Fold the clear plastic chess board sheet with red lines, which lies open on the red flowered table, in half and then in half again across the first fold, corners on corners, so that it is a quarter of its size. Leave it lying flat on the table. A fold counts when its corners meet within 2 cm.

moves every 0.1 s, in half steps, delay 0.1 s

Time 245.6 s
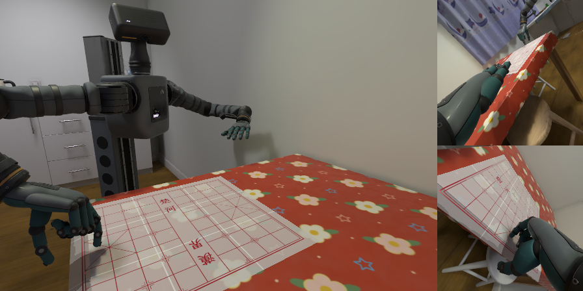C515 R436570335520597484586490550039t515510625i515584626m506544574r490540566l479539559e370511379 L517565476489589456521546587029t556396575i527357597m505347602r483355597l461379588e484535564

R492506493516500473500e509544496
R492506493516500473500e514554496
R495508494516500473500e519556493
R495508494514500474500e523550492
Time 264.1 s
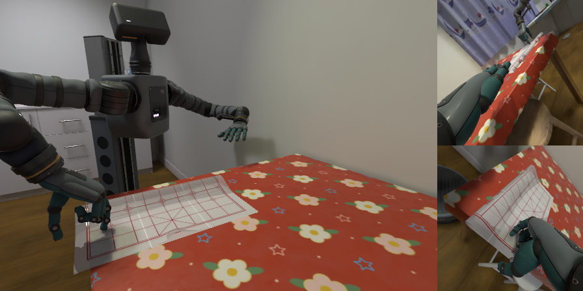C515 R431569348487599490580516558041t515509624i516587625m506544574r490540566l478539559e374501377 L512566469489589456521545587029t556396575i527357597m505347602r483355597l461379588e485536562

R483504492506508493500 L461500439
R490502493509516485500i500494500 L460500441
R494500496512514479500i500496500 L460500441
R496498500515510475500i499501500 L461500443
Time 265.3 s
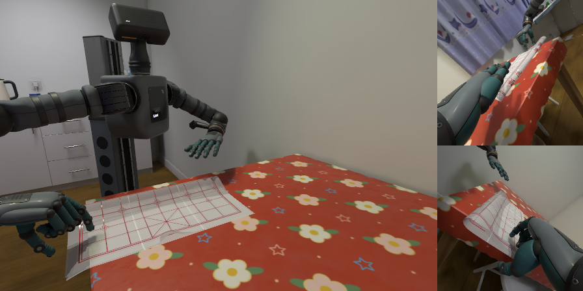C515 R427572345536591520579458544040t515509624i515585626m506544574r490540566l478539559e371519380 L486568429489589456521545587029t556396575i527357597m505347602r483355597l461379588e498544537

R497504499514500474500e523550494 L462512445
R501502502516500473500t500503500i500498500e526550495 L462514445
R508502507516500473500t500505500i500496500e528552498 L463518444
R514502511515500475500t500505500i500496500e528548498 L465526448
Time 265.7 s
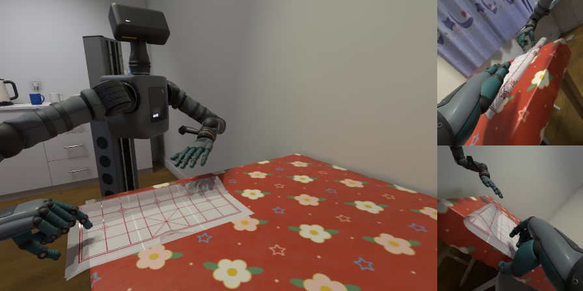C515 R428572345555578531568437538038t515511624i515583626m506544574r490540566l478539559e376531378 L478571415489589456521545587029t556396575i527357597m505347602r483355597l461379588e499549523

R509500509509500485500t500504500i500495500e517528499 L474540462
Rt500504500i500495500 L483550477
Ri500495500 L491552491
Rt500503500i500494500 L497548499
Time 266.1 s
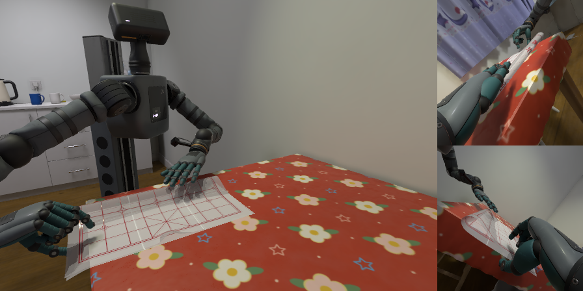C515 R430572346562570535561429535029t515516624i515577626m506544574r490540566l478539559e379538379 L472580407489589456521545587029t556396575i527357597m505347602r483355597l461379588e494555514

Rt500504500i500494500 L498542501
Ri500494500 L499534503
Rt500504500i500494500 L499520503
Rt500504500i500494500
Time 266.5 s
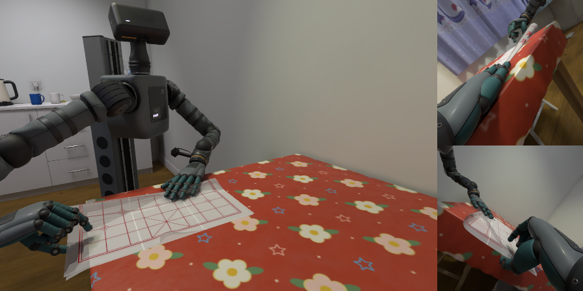C515 R430572346562571534562429535022t515520624i515570626m506544574r490540566l478539559e379538379 L472589407489589455521546586030t556396575i527356597m505347602r483355597l461378587e492558515

Rt500504500i500494500 Ll499498497
Rt500504500i500494500 Lm499500501
Rt500504500i501494500 Ll499498496
Rt500504500i501493500 Ll499498496
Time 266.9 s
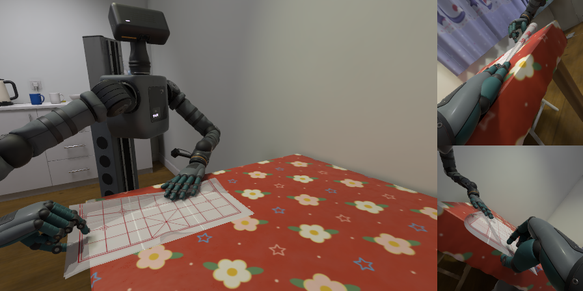C515 R430572346562571534562429535014t515525624i515563626m506544574r490540566l478539559e379538379 L472589407489589455521546586030t556396574i527356596m504346601r483355597l460378586e492558515

Rt500504500i501494500 Ll499497495
R500498504t500504500i501494500 Li500501501l499498496
Rt500504500i501494499 Lm500501501l500499498
Rt500504500i501494499
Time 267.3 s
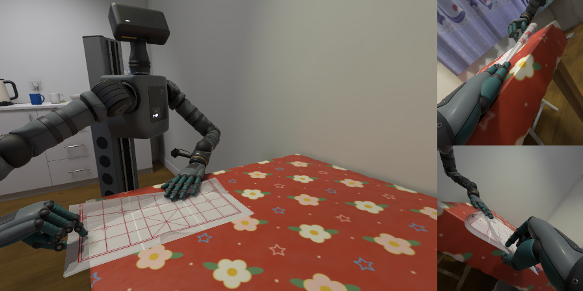C515 R430572347562571535562429535005t515529624i517555626m506544574r490540566l478539559e379538379 L472589407489589455521546586030t556396574i527356596m504346601r483355597l460377585e492558515

Rt499505500i500495499 Ll500499499
Rt500505500 Ll500498498
Rt500505500i500497499
Rt500506500i501496499 Lt500500499i500501502l500499498
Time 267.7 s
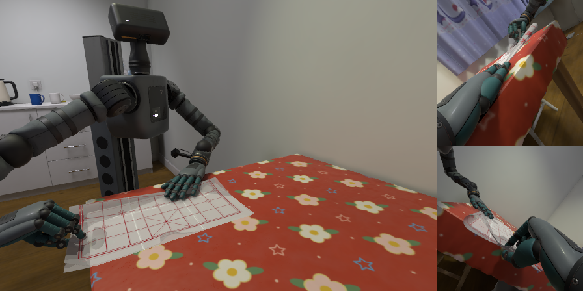C515 R430572347562571534562429535000t515534625i517551625m506544574r490540566l478539559e379538379 L472589407489589455521546586030t556396574i527356596m504346601r483355597l460376585e492558515

Rt500506500 Lm501501501
Rt500507500 Li500502502
Rt500509499i500499500 Lt499500500m500502501l500499499
Rt500509499 Ll499498498
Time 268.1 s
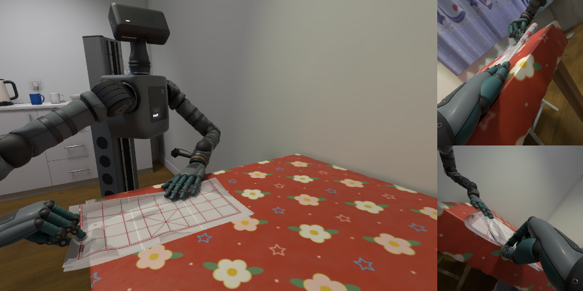C515 R430572347562571534562429535000t515536626i517551626m506544574r490540566l478539559e379538379 L472589407489589455521546586029t555396574i527356597m505346602r483355597l460378586e492558515

Rt500508497i500495498m500500499r500500499 Lt500500501
Rm500500498r500500498l501500498 Lm500501502l499499498
Rt501507497i501494498m500500497r500500497 Lt500500501l500499498
Rt501509498 Lt501501500
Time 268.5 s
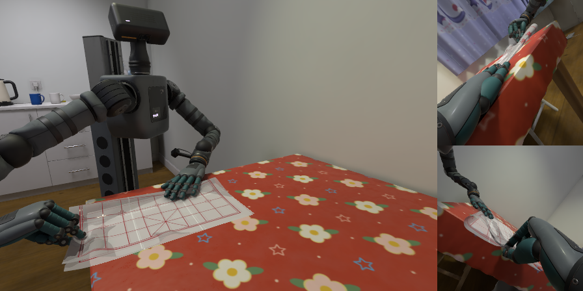C515 R430572347562571535562429535000t514536626i517551625m506544573r490540565l479539558e379538379 L472589407489589455521546586029t555396574i527356596m505347601r483355597l460377586e492558515

Rt501510498i501495499m500500498 Ll500499499
Rr500501499l500501499 Lt502501500l500498498
Lt501500500l500499498
Lt503501500m499501502l500499498
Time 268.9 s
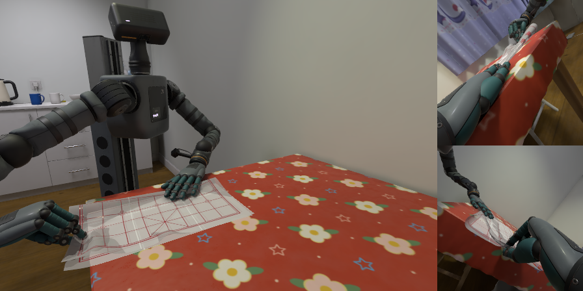C515 R430572347562571535562429535000t515538626i517553626m506544570r490541563l479540557e379538379 L472589407489589455521546586030t556396574i527356597m505347602r483355597l460377585e492558515

Lt501500500
hold
Lt499500500m500502502
Lt499500500m500502501
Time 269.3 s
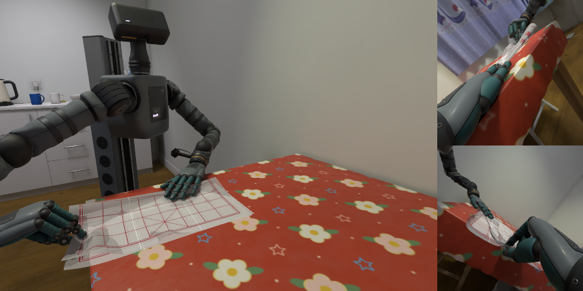C515 R430572347562571534562429535000t515538626i517553626m506544570r490541563l479540556e379538379 L472589407489589455521546586030t557397574i527356597m504346602r483355597l460378586e492558515

R502486504499500503500 Lt499500500
R505452506494502511500e476488515 Lt499500500
R511426510489502518500e463474521 Li499502502
R518418516485502525500 Lt499499500
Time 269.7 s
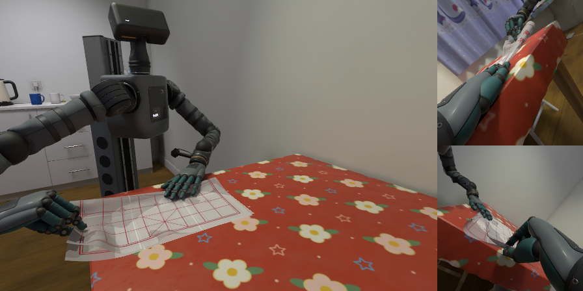C515 R431566347558575532566434536000t515538626i517553626m506544570r490541563l479540556e376536381 L472589407489589455521546586029t555396574i527357597m504347602r483355597l461378586e492558515

R529420520486502526500 Ll499498496
R536424521486502526500 Ll499498496
R540430526486500526500 Lt501500500l499498497
R545436530486500526500 Li500502502l500498498
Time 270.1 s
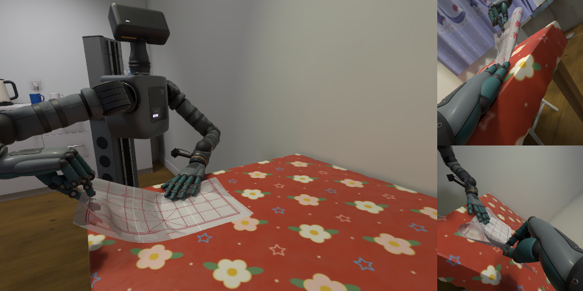C515 R437549351540589522578454542000t515539626i517553626m506544570r490541563l479540556e370526383 L472589407489589455521546586029t555396574i526357596m504347602r483355597l460378586e492558515

R550442532485500525500 Lt500500501m500501502l500499499
R555446534485498525500 Ll500499498
R559450537486500526500 Ll500499498
R561460538484500527500 Lt498500500
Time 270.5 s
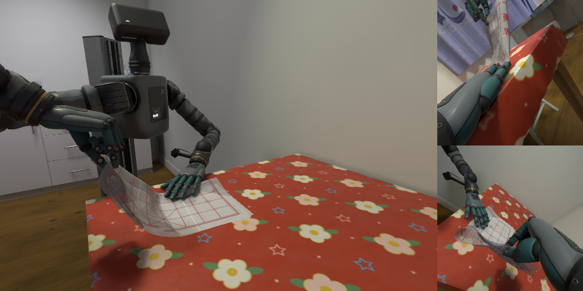C515 R448537357520597511585477547000t515539626i517553626m506544570r490541563l479540556e372517378 L472589407489589455521546586030t556396575i526357596m504346602r483355597l460377586e492558515

R565470541484500527500 Lt501500500i500502503l500498498
R568482543487500526500
R569492545487500524500 Lt501500500m500501501
R571496544486498522500 Lt501500500l499499498
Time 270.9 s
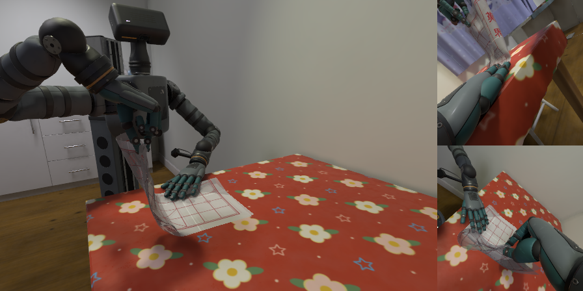C515 R463532365499600500587501548000t515539626i517553626m506544570r490541563l479540556e384509368 L472589407489589455521547586030t556396575i527356597m504347602r483355597l460376585e492558515

R572496546488498521500
R572498546488500521500 Lt501500500l500501500
R571506544487500519500 Ll500501501
R568518543490498518500 Lt501500500
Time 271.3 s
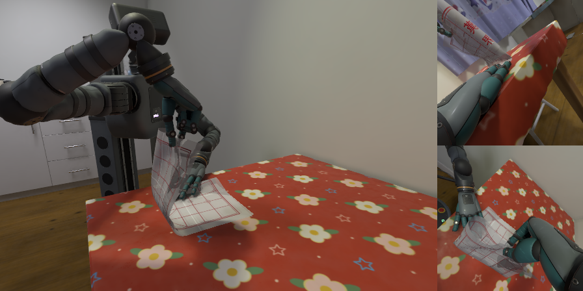C515 R479531374482598489585521548000t515539626i517553626m506544570r490541563l479540556e408509359 L472589407489588455521547586030t557397574i527356597m504347602r483355597l460377584e492558515

R564530543490498516500e597498504 Lt501500500
R560540541490498516500 Lt499500500m501501501
R548536533492498510500 Li500502502
R524520520 Lt499500500
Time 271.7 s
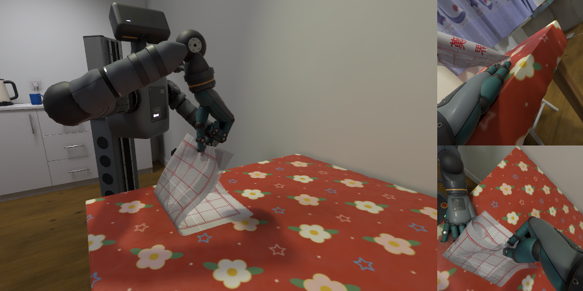C515 R493539382469593482580536547000t515539626i517553626m506544570r490541563l479540556e430509359 L472589407489588455521547586030t556396574i527356597m505347602r483355597l460377585e492558515

R505504506500500500500
R498498501500500500500 Lt499500500
Lm500501502
hold
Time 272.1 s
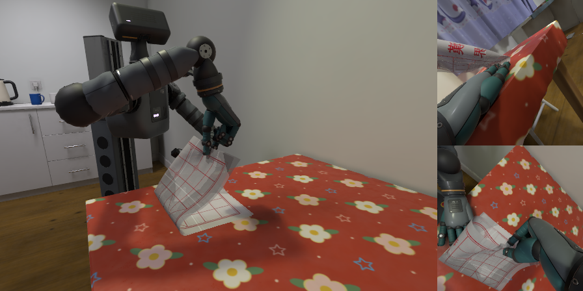C515 R495540384468593481580537547000t515539626i517553626m506544570r490541563l479540556e435510360 L472589407489589455521546586030t555396574i527357597m505347602r483355597l460377585e492558515

Lm499501501
hold
Lt501500500
Lm499502501
Lt501500500m499502501
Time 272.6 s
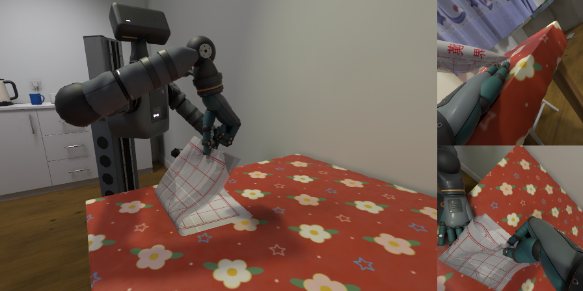C515 R495540384468593481580537547000t515539626i517553626m506544570r490541563l479540556e435510360 L472588407489588454521547586029t555396574i527357597m504347603r483355597l460377585e492558515

Lm499502500
R502508505499500503500 L501498506
R509518511498500505500 L501486513i500501501m500500497
R515526513496500506500 L502480523
R515528513494498507500 L503482531i500499499m501500501
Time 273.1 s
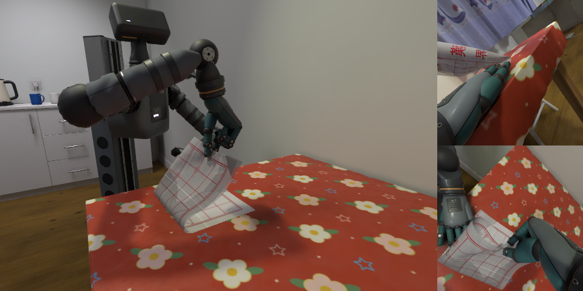C515 R496542384466592481579539547000t515539626i517553626m506544570r490541563l479540556e437510360 L472588408489589455521546586028t556396574i527358598m504349603r483355597l460377585e492558516

R514528511494498507500 L503490540
R512530512494500507500 L503494545
R511530510495500504500 L503496549i500499499m500499500
R510530508497500503500 L505496555m500498499
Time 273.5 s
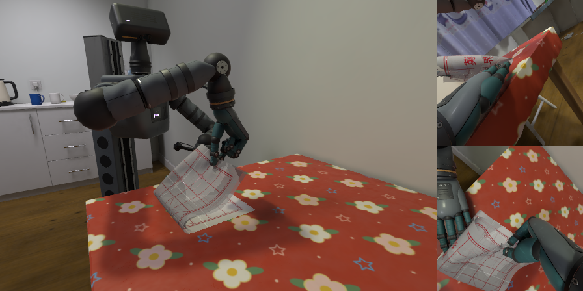C515 R499549386461589477576546546000t515539626i517553626m506544570r490541563l479540556e442512362 L474585416490589455521546586028t556396574i527357598m504348603r483355597l460377585e493556524

R510530507497500503500 L504488557
R508528507497500503500 L504474557
R508528507 L504460547
R508530507498500501500 L504452533m500500499
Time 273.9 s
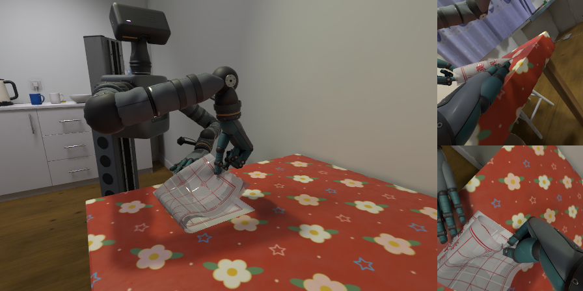C515 R501555388458587475575549545000t515539626i517553626m506544570r490541563l479540556e445514363 L475582429490589455521546586030t556396574i527356597m504346602r483355597l460377585e493552536

R507530506497500503500 L502462519
R505530506 L497484508m500500499
R505528506498500501500
R503528503496500502500 L498498501m500500501
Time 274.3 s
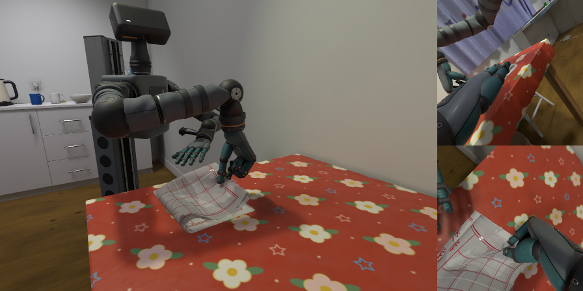C515 R503562389456586474574551544000t515539626i517553626m506544570r490541563l479540556e448517364 L476574434489589456521546586030t556396574i527356597m504347601r483355597l460377585e494547541

R502520504
hold
R499500503500500500500
Lm500500499
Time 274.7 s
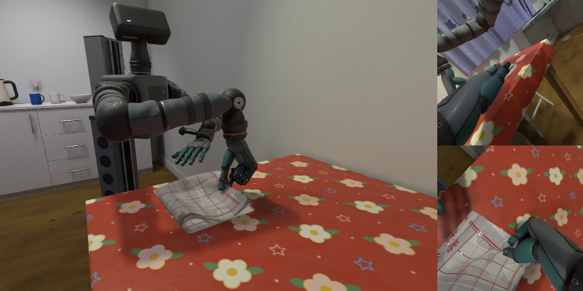C515 R504567389455585473573552544000t515539626i517553626m506544570r490541563l479540556e449518365 L476574434489589456521546586030t556396574i527356597m504346602r483355597l460377585e494547541

hold
Lm500500499
hold
hold
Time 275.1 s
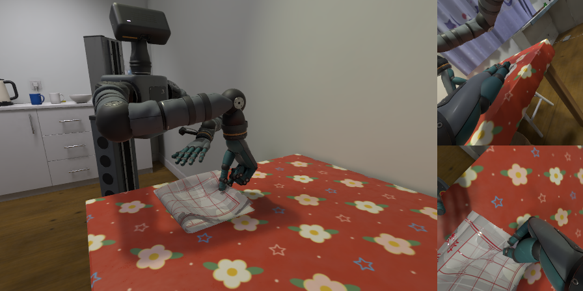C515 R504567389455585473573552544000t515539626i517553626m506544570r490541563l479540556e449518365 L476574433489589456521546586030t556396574i527356597m504347602r483355597l460377585e494547541

hold
R498498510
R497498517
R498500514
R498500505
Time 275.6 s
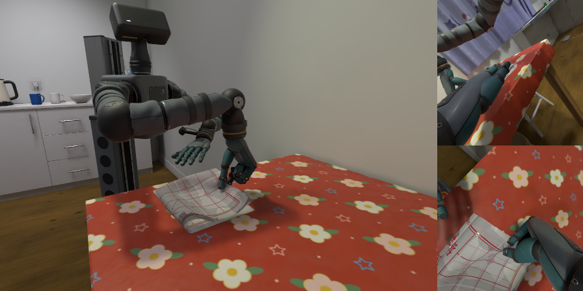C515 R504567391455585473573552544000t515539626i517553626m506544570r490541563l479540556e449519365 L476574433489589456521546586030t556396574i527356597m504347601r483355597l460377585e494547541

hold
hold
hold
hold
hold
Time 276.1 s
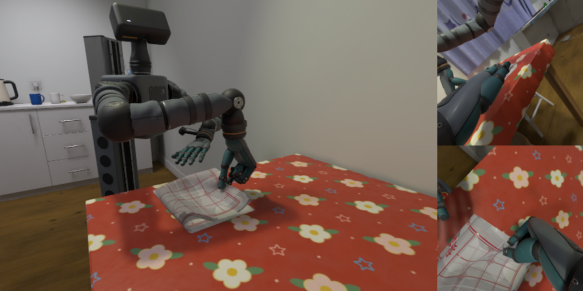C515 R504567391455585473573552544000t515539626i517553626m506544570r490541563l479540556e449519365 L476574433489589456521546586030t556396574i527356597m504347601r483355597l460377585e494547541

hold
hold
L504498474
L509498448
L512498440
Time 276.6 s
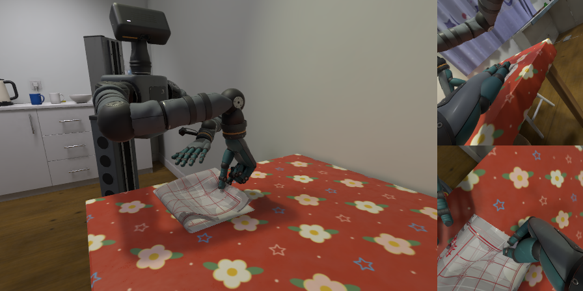C515 R504567391455585473573552544000t515539626i517553626m506544570r490541563l479540556e449519365 L476574429489589456521546586030t556396574i527356597m504347601r483355597l460377585e495548538

L513498441
L511506451
L508518464
L502532481
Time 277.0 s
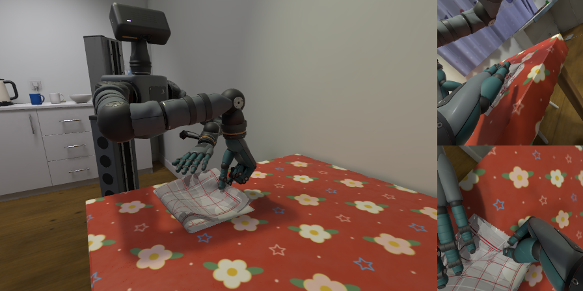C515 R504567391455585473573552544000t515539626i517553626m506544570r490541563l479540556e449519365 L479575417489589456521545587030t556396574i527356597m504347601r483355597l460377585e498550525

L498540496
L499542503
L501538502
L498536501
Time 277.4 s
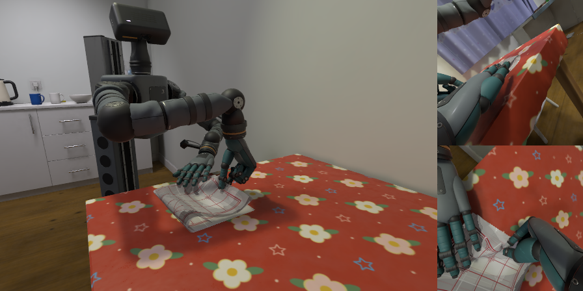C515 R504567391455585473573552544000t515539626i517553626m506544570r490541563l479540556e449519365 L480584415489589456521546586030t556396574i527356597m504347601r483355597l460377585e496552523

L496530502
L498516501
L499506503m500500501l500500501
Li500501501r500500501
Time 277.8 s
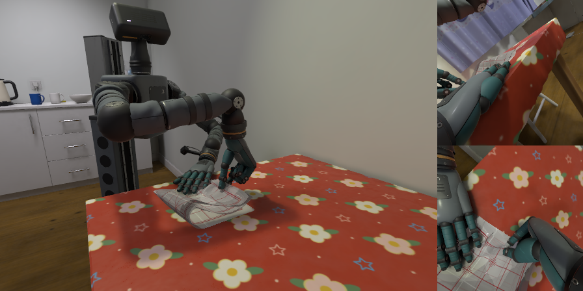C515 R504567391455585473573552544000t515539626i517553626m506544570r490541563l479540556e449519365 L480589415489589455521546586030t556396574i527356596m504346601r483355597l460377585e495554523

hold
Ll500499499
Lm500502502
hold
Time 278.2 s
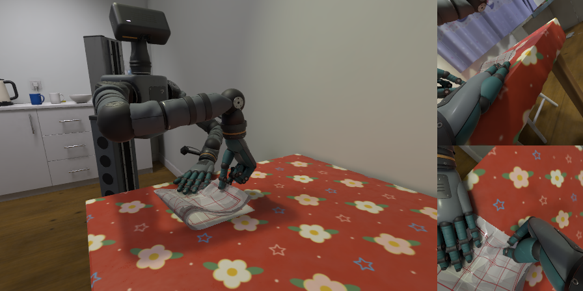C515 R504567391455585473573552544000t515539626i517553626m506544570r490541563l479540556e449519365 L480589415489589455521546586030t556396574i527356596m504346601r483354597l460376584e495554523

Lt499500501i500502502r499501501
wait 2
Lr500501501
Lm500502502
hold
Rt501502498i500498499m500500501r500500501l500499501 Lr500501501
Rt501494499i499507500m500500503r500500502l500500502 Lt500500499
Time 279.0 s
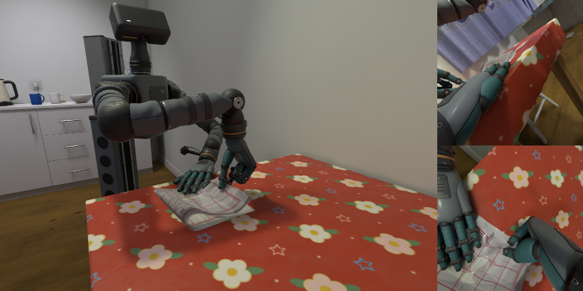C515 R504567391455585473573552544000t515539626i517553626m506544570r490541563l479540556e449519365 L480589415489588455521547586030t555396575i527357596m504347602r482355597l460376584e495554523

Rt500490499i498513500m500500504l500500502 Li500501502
Rt500489500i498513500r500500502l500500502
Rt500494500 Lt501500500
Ri500502500r500499501 L497506503t502500500i500502502
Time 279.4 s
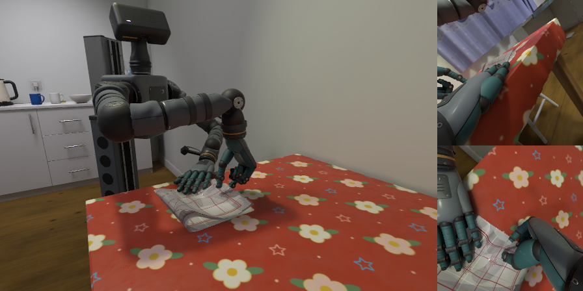C515 R504567391455585473573552544010t515529625i515565626m506544574r490541565l478540559e450519365 L480589415489588455521547586029t554396574i527356597m504347602r482355597l460376584e495554523

hold
hold
Lt500500501
R499494503502500499500t500498500i500502500 L499500503
R505472506506500493500t500492500i500508500 L499482503t501501501
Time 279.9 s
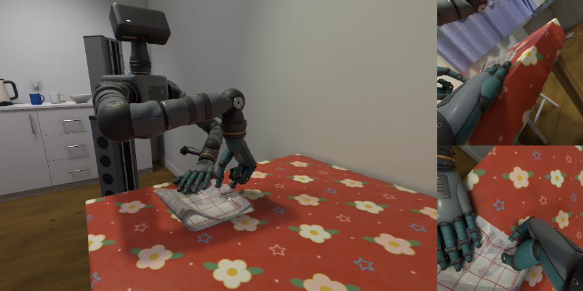C515 R504567391455585473573552544011t515528625i515565626m506544575r490540566l478540559e450519365 L479589415489588455521547586030t557396574i527356597m504347602r482355597l460376584e495554523

R510452507509500485500t500491500i500509500 L499462503t500500501m500502502
R507444506511502480500t500493500 L497450503t499499500i500500499m500499500
R502444499512506479500 L499450503t500500499i500499499m500499499r500499499
R500450480511510480500 L502452508m500499499
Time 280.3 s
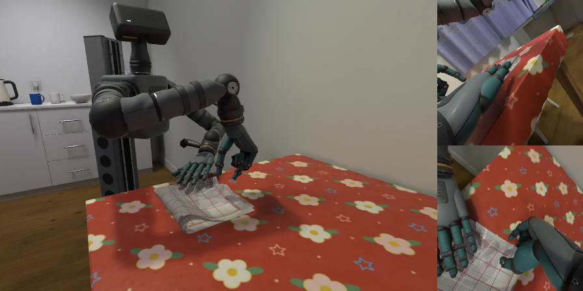C515 R506557392466592480579540546025t515519625i515574626m506544574r490540566l478540559e447516364 L479581415489589456521546586029t556396575i527358598m504347603r482356598l460376584e496552523

R497456460508514483500e462480484 L505454515t499500500i500499499
R496466447505516487500 L512462530m500501500
R493474437504514489500 L517468543
R493480433504512489500 L520476553m500497496
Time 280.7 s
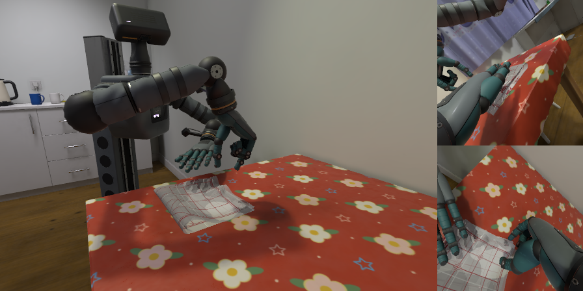C515 R506548383476596488588527539025t515519625i515575626m506544574r490540566l478540559e438513360 L482572420490589456521546586028t556396574i527357597m504351607r482355597l460376584e499548526

R492484429504510489500 L522480558m500495494
R489486428503508492500 L526486561
R488490426503508492500 L527490563
R487492423503508492500 L528494566
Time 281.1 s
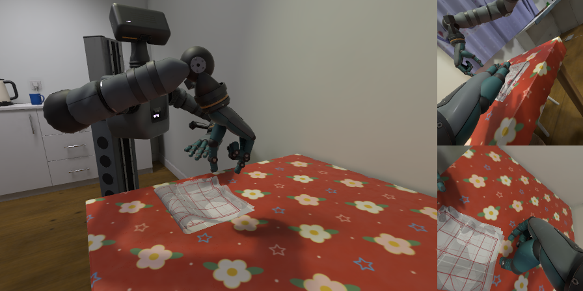C515 R504545367482598493592520533025t515519625i515575626m506544574r490540566l478540559e430512359 L488568433490589455521546586028t555396574i527357597m504350606r482355597l460376584e499543539

R486492421501508493500 L525496563
R484494422501508493500 L515498537
R483496420502508495500 L503500512
R481498416502508495500
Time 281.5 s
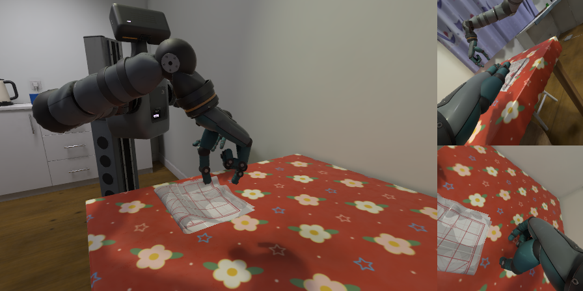C515 R501544349487599496595514528025t515519625i515575626m506544574r490540566l478540559e425512358 L492567443490589455521546586028t555396574i527357597m504350606r482355597l460376584e495539550

R481498425501506493500 Lm500501500
R488498459 Lm500497496
R496498491
hold
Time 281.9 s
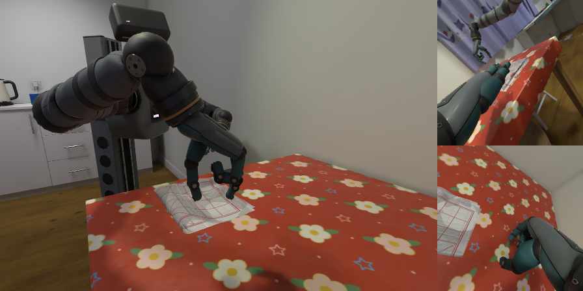C515 R498544336491600498597510524025t515519625i515575626m506544574r490540566l478540559e425512358 L492567443489589456521546586027t555396574i527357597m504351608r482355597l460376584e495539550

hold
R482508513501496502500t500498500i500502500 L483500482
R463520521499490503500t500492500i500508500 L465500461
R458524524499488503500t500491500i500509500 L458500456
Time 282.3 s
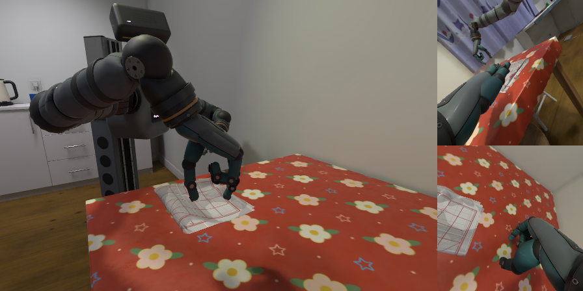C515 R496545337489599497596511527027t515518625i515576626m506544574r490540566l478540559e424512358 L490567440489589456521545587028t555396574i527357597m504350606r482355597l460376584e495540548

R459522525499488503500t500493500 L458500456
R460522527499488503500 L460502457
R459524525499488503500 L458504457
R461524525499488503500 L458504457
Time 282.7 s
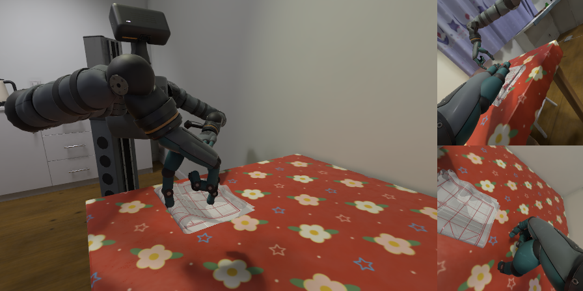C515 R486551342488599495593513536039t515510625i515584626m506544574r490540566l478540559e413512358 L481568430489589456521545587028t555396574i527357597m504350606r482355597l460376584e498543538

R461524525499488503500 L458504457
R459524525499488503500 L460506457
R459522525499488503500 L460508457
R459522525499488503500 L461512458
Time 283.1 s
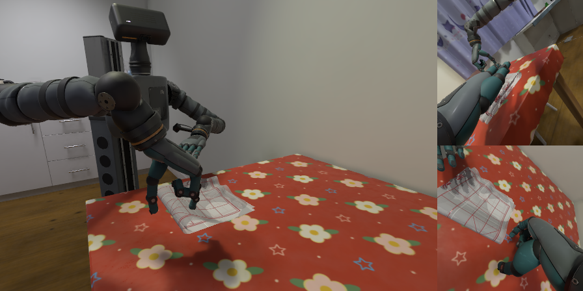C515 R478557348486599493589515544039t515509625i515584626m506544574r490540566l478540559e404509360 L472569420489589456521545587028t555396574i527357597m504350606r482355597l460376584e498550526

R462522524499488503500 L463516462
R478512514 L471530471
R492502506 L481542482
L492546493
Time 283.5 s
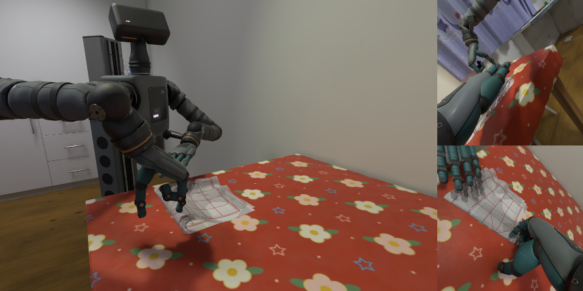C515 R471560351486599491585517549039t515509625i515584626m506544574r490540566l478540559e398506362 L464575412489589456521545587028t555396574i527357597m504350606r482355597l460376584e494556516

L497544499
L499540503
L499538503
L499534503
